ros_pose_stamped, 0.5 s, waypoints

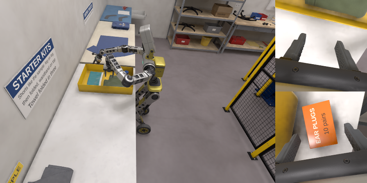R 702 -269 844, 49 21 -85, 39 -92 0, 90. L 443 206 1063, 5 0 -100, -100 0 -5, 60. Base. Camera 267 1407 2010, -8 -72 -68, -99 0 11
right_pose: {position: {x: 0.7018, y: -0.2686, z: 0.8440}, orientation: {x: -0.941, y: -0.193, z: -0.271, w: 0.056}}
right_gripper: {position: 0.0898}
left_pose: {position: {x: 0.4433, y: 0.2059, z: 1.0629}, orientation: {x: -0.708, y: 0.706, z: -0.018, w: 0.017}}
left_gripper: {position: 0.0600}
base: {forward: 0.0000, left: 0.0000, turn_left: 0.000}

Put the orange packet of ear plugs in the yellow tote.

right_pose: {position: {x: 0.7143, y: -0.2638, z: 0.8238}, orientation: {x: -0.941, y: -0.193, z: -0.271, w: 0.055}}
left_pose: {position: {x: 0.4432, y: 0.2061, z: 1.0628}, orientation: {x: -0.708, y: 0.706, z: -0.018, w: 0.017}}
base: {forward: 0.0001, left: 0.0000, turn_left: 0.000}
